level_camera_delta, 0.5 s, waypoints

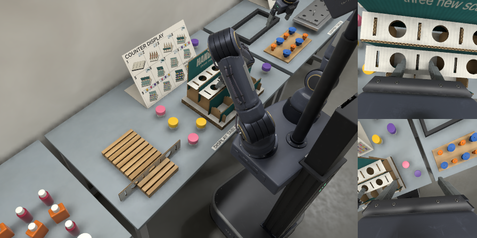R 489 854 1317, -10 98 17, 87 0 49, 110. L 209 1034 1064, -30 91 29, 68 -1 73, 58. Base. Camera 1183, 0 78 63, 100 0 0

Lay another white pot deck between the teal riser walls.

R500500500 L498501500500500501490 B500500500
